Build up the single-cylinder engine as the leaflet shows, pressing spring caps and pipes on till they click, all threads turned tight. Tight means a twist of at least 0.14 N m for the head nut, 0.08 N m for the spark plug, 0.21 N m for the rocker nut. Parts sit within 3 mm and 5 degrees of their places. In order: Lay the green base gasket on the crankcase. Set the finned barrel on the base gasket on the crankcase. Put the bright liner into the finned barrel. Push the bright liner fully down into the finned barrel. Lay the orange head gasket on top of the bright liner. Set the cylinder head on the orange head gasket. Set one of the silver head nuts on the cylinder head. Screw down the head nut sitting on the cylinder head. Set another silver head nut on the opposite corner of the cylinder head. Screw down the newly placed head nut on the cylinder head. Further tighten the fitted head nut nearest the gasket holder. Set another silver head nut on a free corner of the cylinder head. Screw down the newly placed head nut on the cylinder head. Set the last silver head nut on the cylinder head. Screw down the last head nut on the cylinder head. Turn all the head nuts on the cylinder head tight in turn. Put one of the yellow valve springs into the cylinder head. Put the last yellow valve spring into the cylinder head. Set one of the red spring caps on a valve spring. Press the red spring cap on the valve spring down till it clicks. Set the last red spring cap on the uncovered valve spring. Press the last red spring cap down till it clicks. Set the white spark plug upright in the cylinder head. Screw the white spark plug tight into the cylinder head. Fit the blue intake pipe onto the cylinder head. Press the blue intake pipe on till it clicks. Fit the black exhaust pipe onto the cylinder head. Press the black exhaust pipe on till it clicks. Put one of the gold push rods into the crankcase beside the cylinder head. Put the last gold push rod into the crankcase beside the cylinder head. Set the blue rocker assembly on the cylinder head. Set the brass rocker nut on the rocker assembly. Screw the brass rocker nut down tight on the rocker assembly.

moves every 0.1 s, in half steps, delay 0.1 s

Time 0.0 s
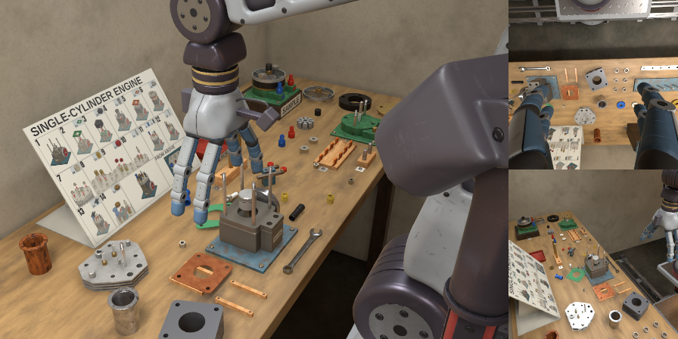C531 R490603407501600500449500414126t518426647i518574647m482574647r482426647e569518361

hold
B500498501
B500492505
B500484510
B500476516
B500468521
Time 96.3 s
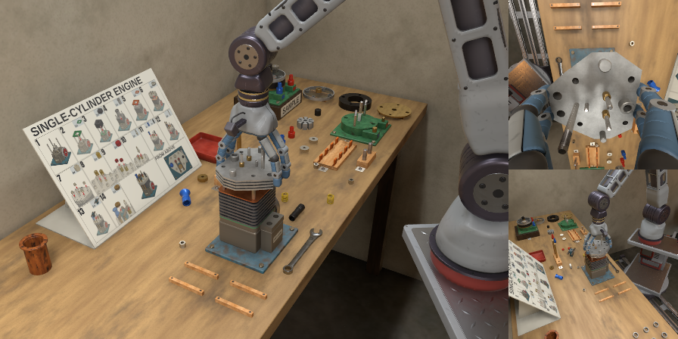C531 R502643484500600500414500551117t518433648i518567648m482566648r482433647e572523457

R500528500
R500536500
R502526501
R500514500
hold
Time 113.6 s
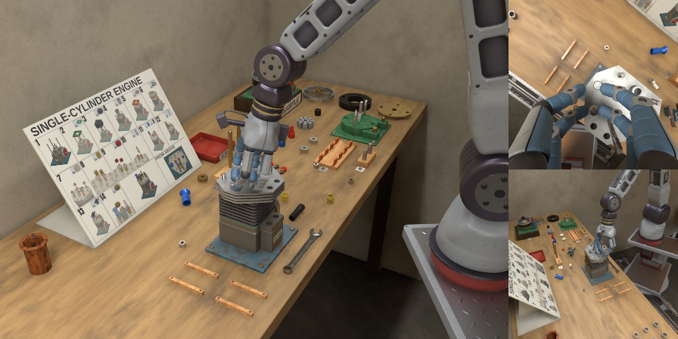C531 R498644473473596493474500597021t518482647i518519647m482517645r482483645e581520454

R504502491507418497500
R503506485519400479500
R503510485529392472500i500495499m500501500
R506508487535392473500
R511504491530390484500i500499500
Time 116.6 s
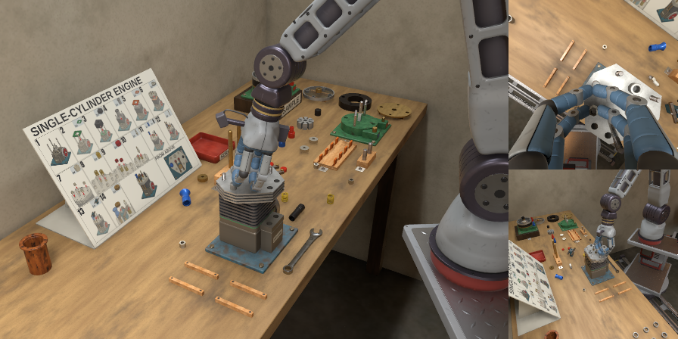C531 R498644474479598500502500600000t518495642i518504642m482511645r482489645e579520453

R499500502501512496500t500524483i500467474m500457468r500543468
Rt500526481i500465471m500455464r500544464
hold
Ri500464471
R500500500500498500500t501517490i500475484m500466478r500534478
R501500498500494500500t501499500i500497499m500489495r500511495
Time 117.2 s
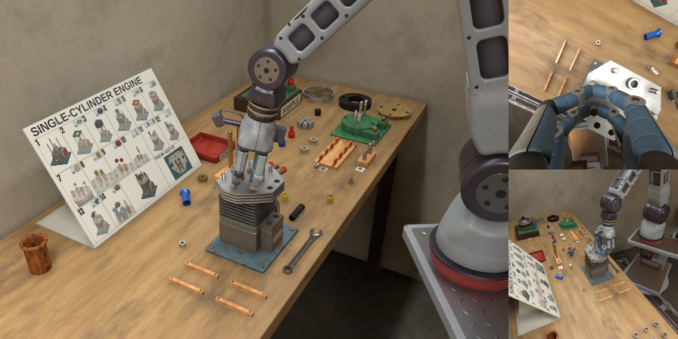C531 R498645474479598500504500600000t518495642i518504641m482511645r482489645e578520453

R501500498502482504500t500487504i500513505m500506501r500494501
R502498497502468511500t500487504i500514505m500508502r500492502
R503498495500454514500m500508501r500492501
R505500493498442513500i500512503
R505502493498436513500i500508502m500501500r500498500
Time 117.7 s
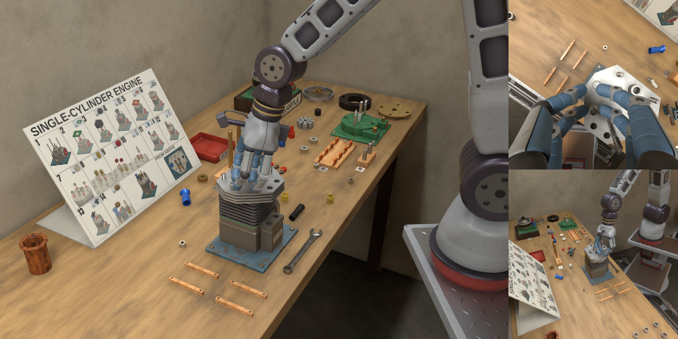C531 R498644473472596493471499596020t518482646i518518646m482519646r482481647e581520454

R504502491504422501500i500505501
R502506487515404481500r500501500
R503510485528394471500i500499500
R506512485535390471500i500497501
R510504490530390482500i500496500
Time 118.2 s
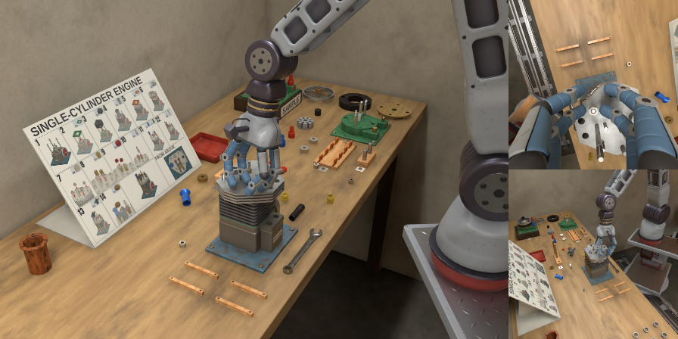C531 R500645470494599492409498542025t518481647i518523647m482518646r482481646e574522454

R513502495520388492500
R518500503511386498500i500497499
R517500504506386499500
R512500504501418498500
R504500501500462500500
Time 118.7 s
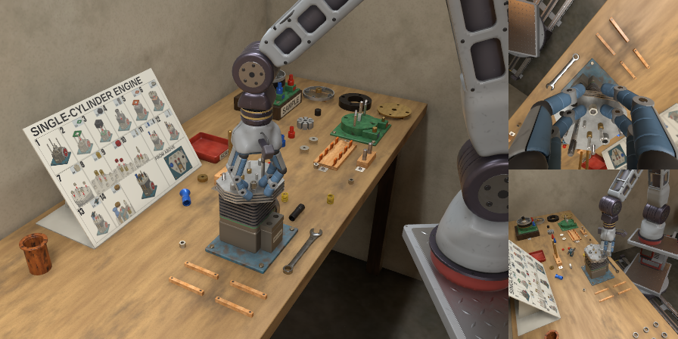C531 R504645470500600500413500451021t518481647i518519647m482518646r482481646e574522452

hold
hold
R500500500498504499500
R500500500498508499500t500504500i500496500m500496500r500504500
R498500499500518500500t500505500i500495500r500505500
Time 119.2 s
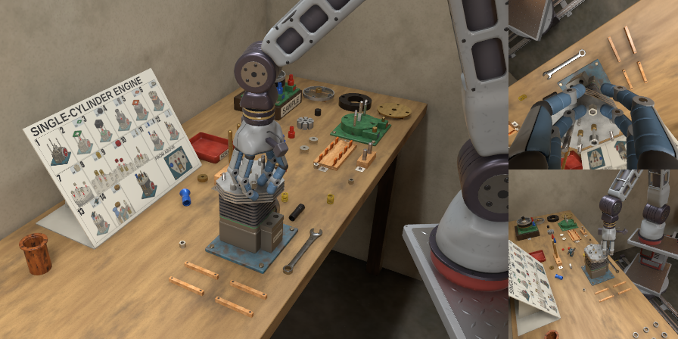C531 R504645470501600500414500449021t518481647i518519647m482518646r482481646e574522452

R495500497500534500500i500495500m500495500
R488500496500568500500t500505500i500495500m500495500r500505500
R484500499498598499500t500505498i500492497m500493497r500508497
R484498501489612502500t500518491i500473486m500474486r500527486
R487498505478612507500t500529481i500459470m500458470r500544469
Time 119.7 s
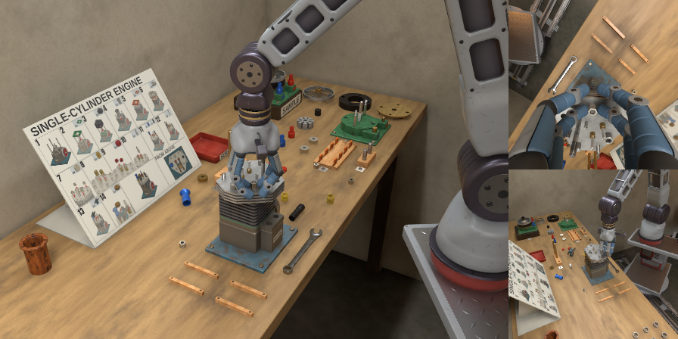C531 R501645470500600497401500513000t518492644i518506644m482512646r482486646e572522453

R489496509471610517500t500527481i500463471m500457467r500545466
R492494512470608523500t500521487i500472480m500463476r500537475
R495494514475608526500t500513492i500481488m500472484r500530483
R496494512482606522500t500506496i500490494m500480490r500521490
R498496511493590507500t500500499i500499499m500489495r500512495
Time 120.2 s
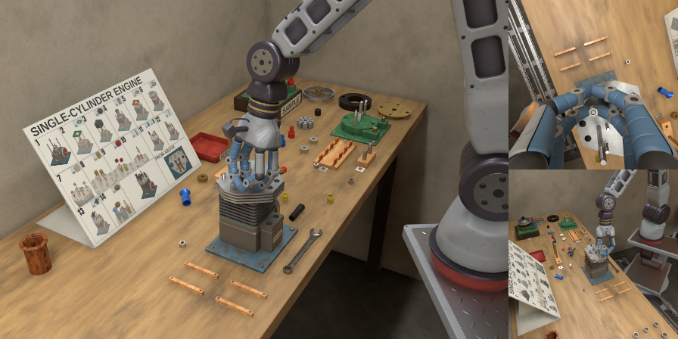C531 R498644472472595488456498590000t518493643i518503642m482511645r482488645e581520454

R495500507500570490500t500493502i500509503m500499500r500502499
R494502505501558481500i500509503r500502499
R495502507501550481500t500497501i500505502m500495498r500505498
R498502503501530488500t500518491i500478487m500469483r500530483
Rt500534477i500459465m500452461r500548461
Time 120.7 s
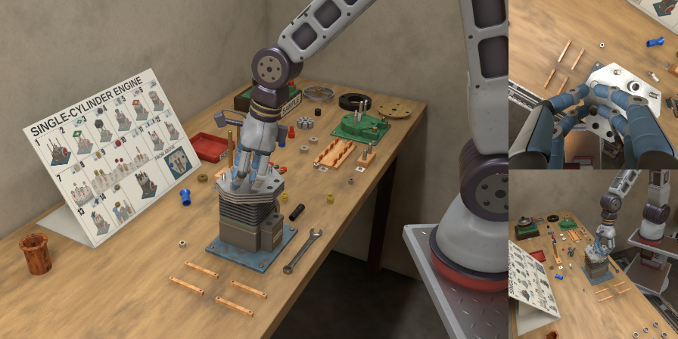C531 R498645474479598500503500600006t518488645i518510644m482513646r482487646e578521453

R500498500500502500500t500536471i500453453m500448449r500552449
R500500500t500531475i500457458m500449450
Ri500457459r500551450
Rm500449451r500551451
Rt500529478i500458462m500450454r500550454
R500498500500498500500t500518489i500470479m500461473r500538473
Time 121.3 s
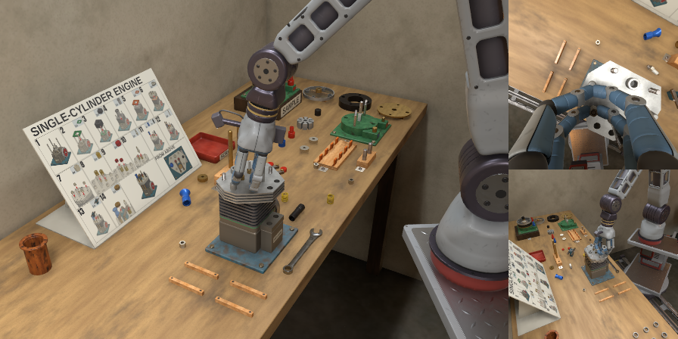C531 R498645474480598501504500600000t518496641i518504641m482511645r482489645e578521453

R501498498500492500500t500499502i500496499m500488495r500512495
R501498498501480506500t500487506i500513506m500506502r500493502
R502498497502466511500t500487505i500514505m500508502r500492502
R505500493500450514500m500509501r500491501
R505500493499438516500i500512503m500506501r500495501
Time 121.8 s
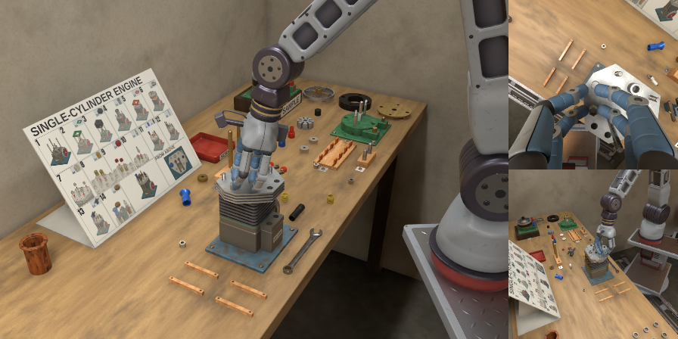C531 R498644473472596494475499597017t518482646i518515645m482519647r482481647e581520453

R505502493500432514500i500509502m500502500r500499500
R504504491507418497500i500507502m500499500
R502506487518402478500
R503508485529392469500
R506512487535390471500i500499501
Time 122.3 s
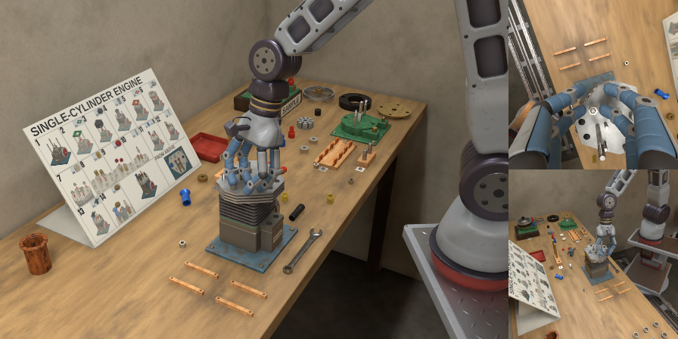C531 R500645470488599488417497556026t518482647i518524647m482518646r482481646e575522455

R513506492529390483500i500496499
R515504496517388493500i500495499
R517500500508386498500
R515500503503390499500
R509498504500426500500
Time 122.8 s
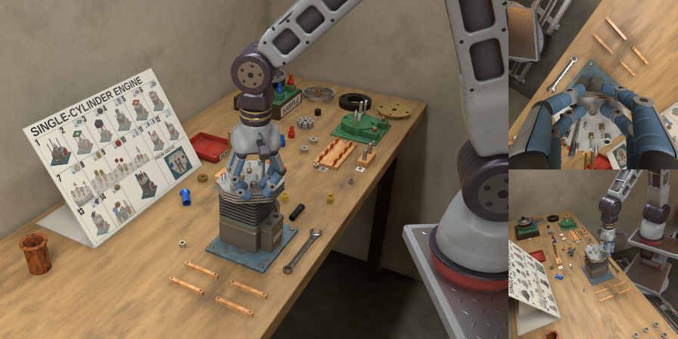C531 R504646470500600500412500453021t518482647i518519647m482518647r482481647e574522452

R503500502500470500500
hold
hold
R500500500500502500500t500501500i500498500m500499500r500501500
R498500499500508500500t500505500i500495500m500495500r500505500
R497500498500520500500i500495500
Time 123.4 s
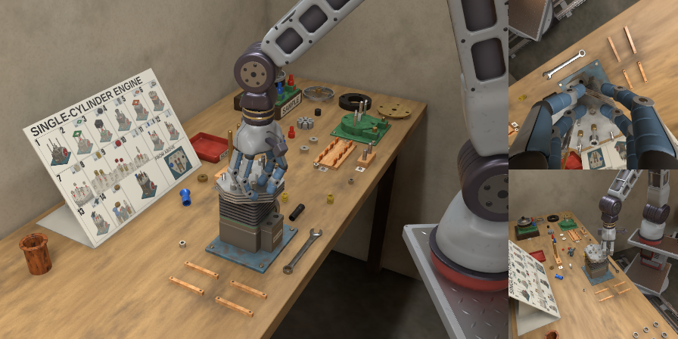C531 R504645470500600500414500449020t518482646i518518647m482518647r482482647e574522452

R495500497500534500500t500505500i500495500m500495500r500505500
R489500498500566500500t500501500i500499500m500499500r500501500
R485500497498598499500t500510495i500484493m500484493r500517493
R484498501489612502500t500522487i500467480m500467480r500534480
R487496505480612508500t500531480i500458468m500456467r500546466
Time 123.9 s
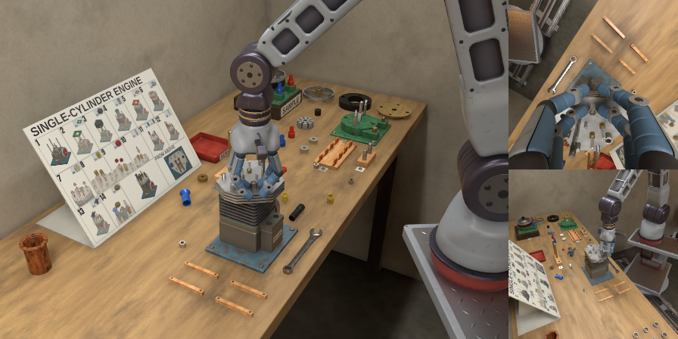C531 R501645470500600497401500513000t518493643i518505643m482512646r482486646e572523453

R489494509471610517500t500523486i500468477m500460471r500542470
R490494510469608524500t500516491i500477485m500468480r500534479
R495494514475608529500t500509495i500486492m500476487r500525487
R496496512484606523500t500502498i500495497m500485493r500516493
R496498509493590507500t500495501i500505502m500494498r500507498
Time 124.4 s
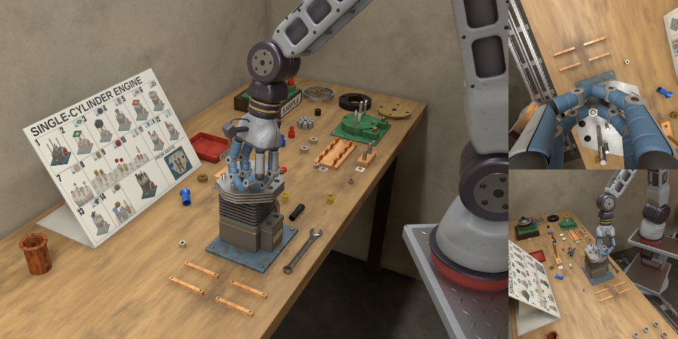C531 R499644472474596487448497585000t518494643i518504642m482511645r482488645e581520454

R495500507497570491500t500492502i500509503m500499499r500502499
R494502505498558482500i500509503m500498499r500502499
R494502505499550480500t500507497i500491495m500482492r500518492
R498502503501530488500t500527484i500467477m500460472r500539473
Rt500539470i500455456m500447449r500552450
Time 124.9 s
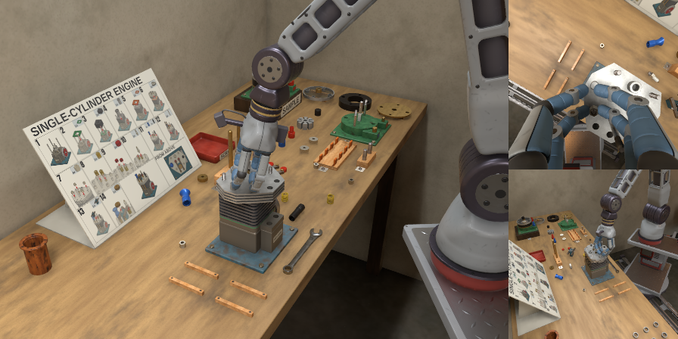C531 R498645474479598501504500600000t518493642i518504641m482512645r482489645e578521453

Rt500532474i500460461m500448450r500551451
Rt500529478i500464468m500451457r500548458
Rt500532474i500461463m500449450r500550452
Rt500532475i500460463
R502498501
R503498499m500449451
hold
Rt500533475i500459463
hold
Rt500530478i500462468m500451457r500548458
Rt500515492i500480488m500473486r500526486
R503498499498496499500t500500499i500499500m500499500r500501500
R503498499501486503500t500499500i500500499m500500501r500500501
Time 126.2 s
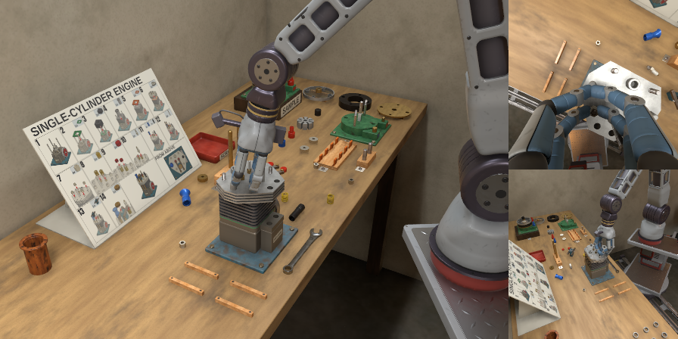C531 R498645474479598500503500600000t518493643i518503641m482512646r482489645e578521453

R504500498503474507500i500500499m500500499r500500499
R506498495503458514500t500501499i500500499m500500499r500501499
R505498493501444516500t500500499i500501500m500501499r500500499
R506498495500436517500r500500499
R503500492503426507500t500501499
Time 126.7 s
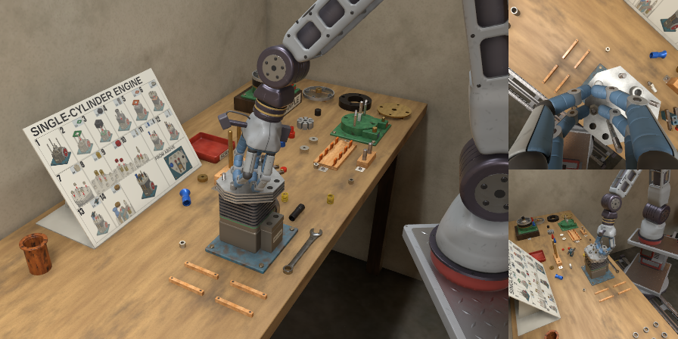C531 R498644472471596493470498595000t518491642i518505640m482514646r482486645e582520454

R502502489514410487500
R502506487524396473500m500499499
R506506487530392470500
R508504491530392477500
R513504495524390487500m500499500
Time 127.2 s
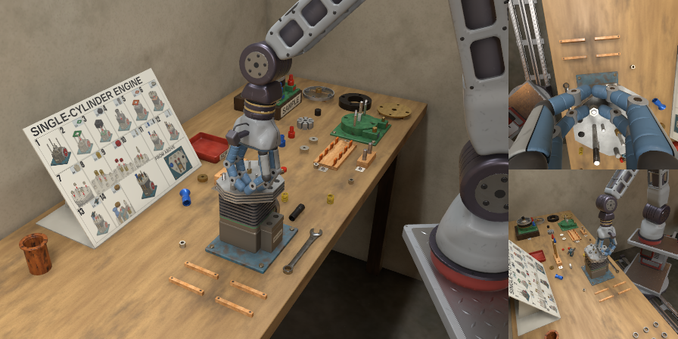C531 R501645470497600495404498529000t518491642i518505640m482514645r482486645e573522453

R516502499513388495500r500501500
R518500503506386499500
R515500503503404499500r500502500
R508500503500448500500
Rm500499500
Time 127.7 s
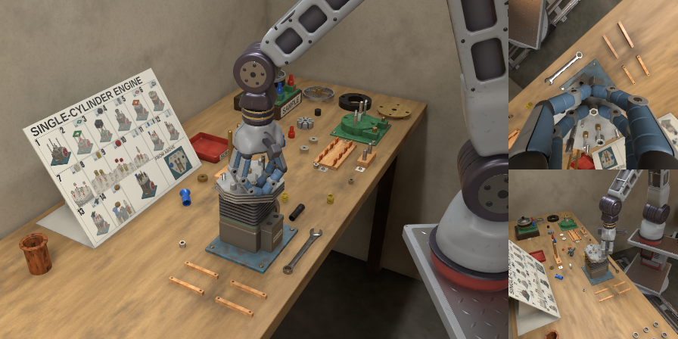C531 R505645470501600500414501450000t518491642i518505640m482514645r482486645e574522452

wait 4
R498500499r500501499
hold
hold
Rr500502499
hold
Rt500492504i500510506m500502501r500497501
R499502502500502500500t500496505i500507507m500498502r500496502
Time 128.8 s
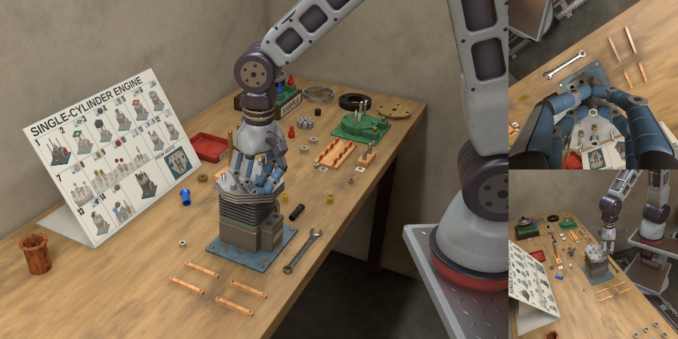C531 R504645470501600500414500448000t518491642i518505640m482514645r482486645e574522452

R497502501500506500500i500505505m500498501
R497500498500516500500i500500502m500497501
R497500498500532500500t500503499i500494498m500494498r500506499
R491500499500564500500t500516492i500477488m500477488r500525489
R485500497500594500500t500527484i500463475m500462475r500539477
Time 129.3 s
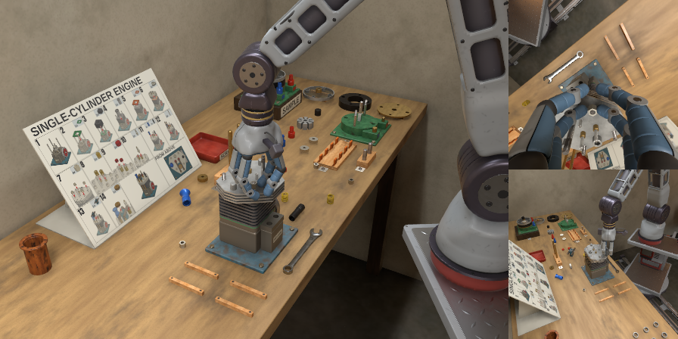C531 R503646470501600500404501472000t518491645i518506644m482511646r482486646e573522452

R484498501491610503500t500526484i500465474m500459471r500540473
R487496505480612508500t500519489i500474483m500466478r500534480
R489494509471610517500t500512493i500483490m500474486r500525487
R492492512470610526500t500505497i500492496m500483492r500516493
R496494512475610529500t500498500i500502501m500492497r500506498
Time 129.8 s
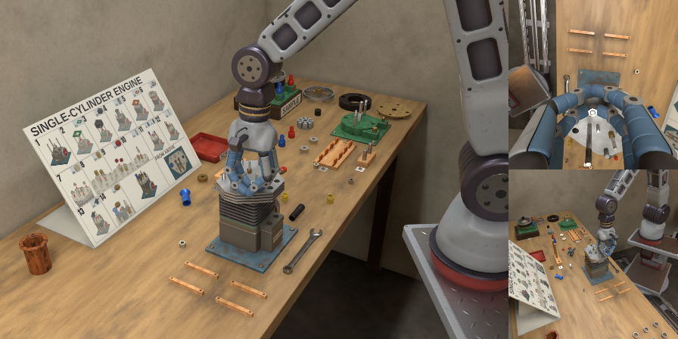C531 R499645471484598487424497565000t518492644i518503642m482510646r482487645e576521455

R496496512483608525500t500495502i500506503m500496499r500502500
R496498509492590509500t500495501i500506502
R495500507496570492500t500501499i500499499m500489496r500509497
R494504505496560481500t500516491i500478486m500471483r500528485
R495504507498552479500t500529482i500462471m500456467r500543470
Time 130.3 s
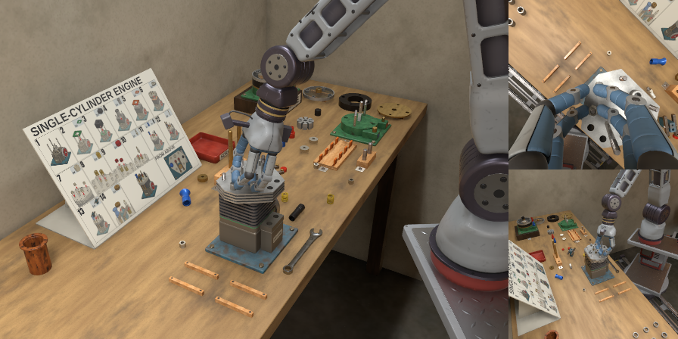C531 R498644473472596497485499599001t518489644i518506644m482512647r482487646e580520453

R498502503499532487500t500533475i500459460m500448452r500550456
Rt500526481i500466471m500454462r500545465
Rt500530477i500463466m500451456r500547460
Rt500531477i500462465m500450454r500548458
Rt500523485i500470477m500459471r500538473
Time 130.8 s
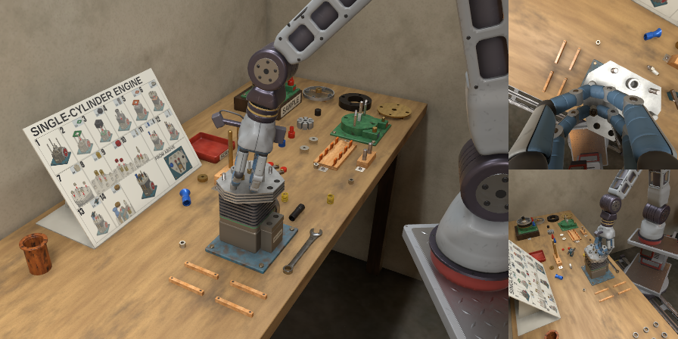C531 R498645474480598501504500600000t519493642i518502641m482511646r482489645e578521453

R500500500500498500500t500506496i500491495m500486494r500513494
R500500500500494500500t500499500i500501500m500500501r500500501
R499500497502484504500t500499500i500501500m500501500
R502500494505470511500t500499500i500501500r500500499
R505500493501452516500m500500499r500500499
R506500495500440517500t500499500i500501500m500501500r500498499
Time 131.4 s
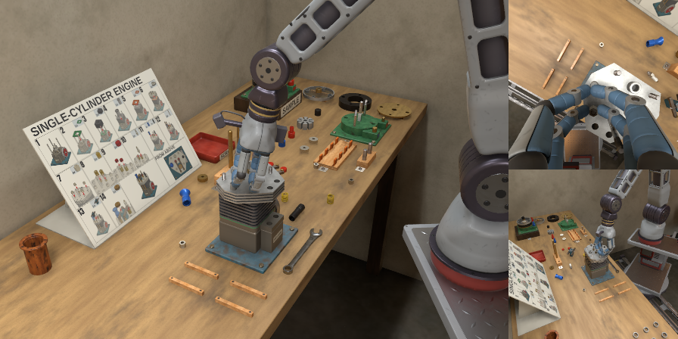C531 R498645473475597499487498599000t519490643i518504641m482513646r482487646e580520453

R506500495501432516500
R504500491507418500500t500501500m500502500
R501504488518404481500
R502506487528394471500
R508506488533392469500
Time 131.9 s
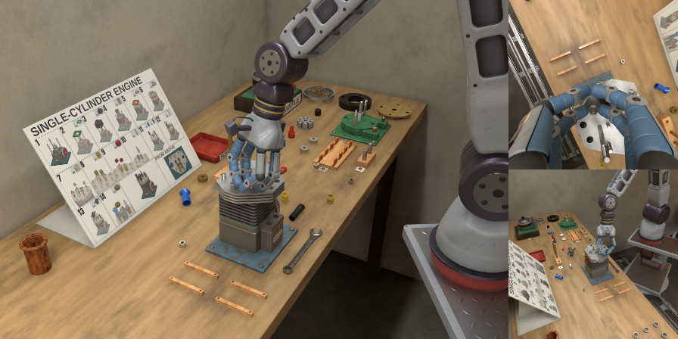C531 R499645470483598488424495565000t519490643i518505641m482515646r482485645e576521454

R510504492528390481500m500499500
R513502495518390491500t500497501i500506502m500502500r500499501
R517502500509388497500i500507502m500503500r500499500
R518502503504388498500t500497501i500507502r500499500
R512500504501422498500t500497501i500505502r500499500
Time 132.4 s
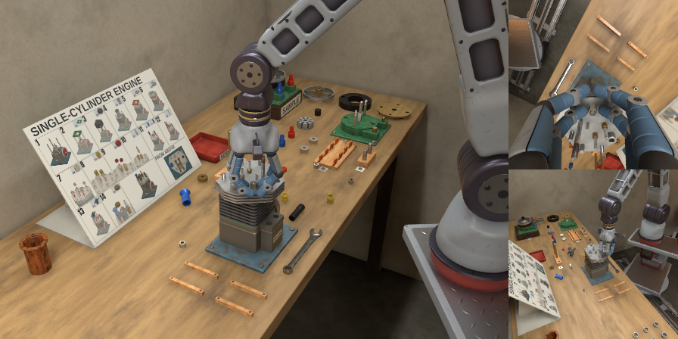C531 R504646470501600500408501461007t519487644i518511643m482517646r482484646e573522452

R503498502500466500500
R500500500t500497502i500504502r500499501
Rt500497502i500504502r500499501
Rt500497502
R500500500500502500500t500502500i500498501m500497500r500503500
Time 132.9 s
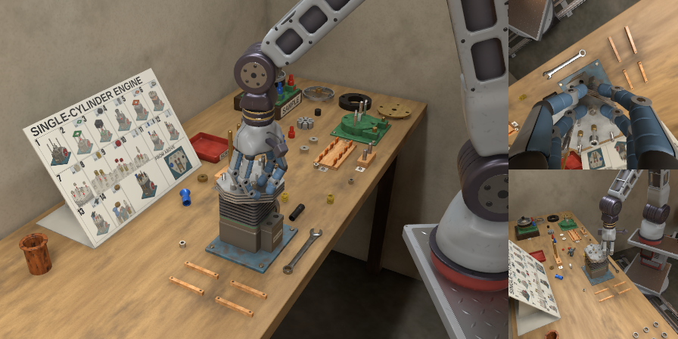C531 R504646470501600500415501448016t519483646i518515646m482518646r482482646e574522452

R500500500500506500500t500504500m500496500r500505500
R497500501500516500500t500505500i500496500
R494500498500530500500t500504500i500497500m500496500r500505500
R491500496500560500500t500501499i500497499r500503499
R486500495499592502500t500513494i500481491m500481492r500520491
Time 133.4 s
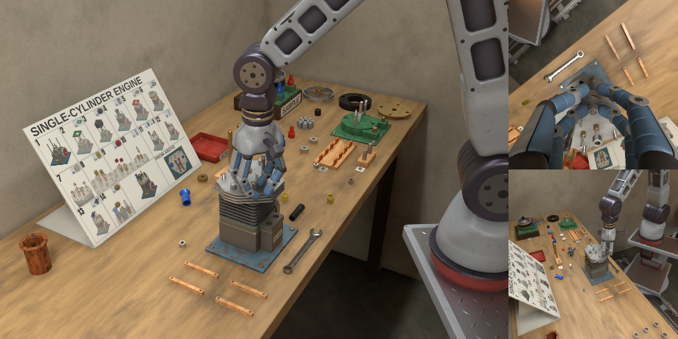C531 R504646470501600500407501463008t519488646i518512646m482514646r482486647e573522452

R483500500491610503500t500523487i500466479m500466479r500536478
R485498504480612508500t500528482i500461471m500458469r500544468
R489494509473610518500t500521487i500471480m500465476r500538474
R492494512470608526500t500514492i500480488m500473484r500530483
R494494513475608529500t500507496i500489494m500481491r500521490
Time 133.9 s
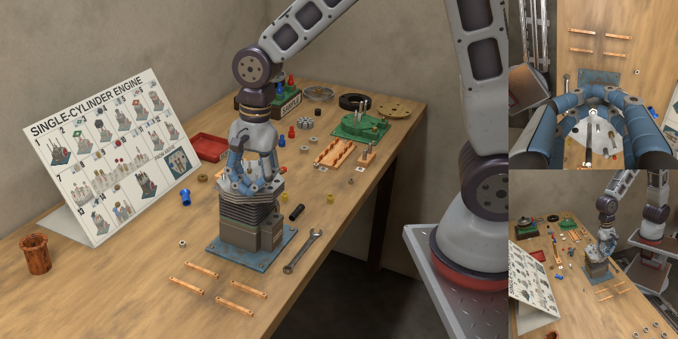C531 R499645471485598488423496563000t519494643i518503642m482511645r482489645e576521455

R495496514482608526500t500500499i500499499m500490496r500512496
R495498511490594510500t500493502i500508503m500499500r500502500
R494500508496572492500i500508502
R493502507495560482500t500495501i500507502m500498499r500503499
R494504505496552481500t500510495i500487493m500481491r500521491
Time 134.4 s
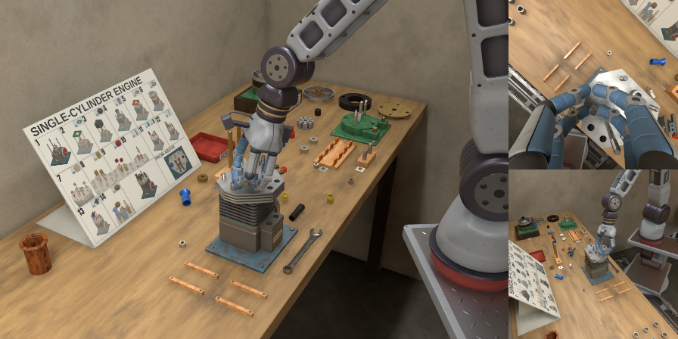C531 R498644473472596497484498599005t519487645i518508644m482513646r482487646e581520453

R497504505499534487500t500528483i500466476m500460472r500541472
Rt500538470i500454455m500448449r500553448
Rt500532475i500461462m500450454r500551452
Rt500533473i500460461m500449451r500551450
Rt500526481i500467473m500457467r500543466
